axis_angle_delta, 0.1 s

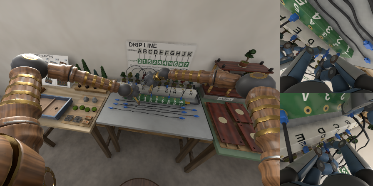R 881 94 111, 50 51 -70, 49 49 72, 0, tips 0 33 124, 11 0 174, 0 -27 67, -17 0 177. L 780 172 80, 72 -3 -69, -69 3 -72, 0, tips 0 -33 125, 15 0 176, 0 27 67, -14 -2 176. Base. Camera 120 15 699, 72 12 -68, 16 -99 0

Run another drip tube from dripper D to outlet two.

right position: 0.4 0.3 -0.1; rotation: 0.27 -0.90 -0.35 0.2; thumb: 0.0 0.1 -0.4; index: -0.7 0.0 -0.4; middle: 0.1 3.6 -4.1; ring: 0.8 0.0 -0.4
left position: 0.2 0.0 -0.2; gripper: 0.0; thumb: 0.0 -0.1 -0.4; index: -0.4 0.0 -0.2; middle: 0.1 -3.5 -4.1; ring: 0.5 0.0 -0.2
base: 0.0 0.0 0.0
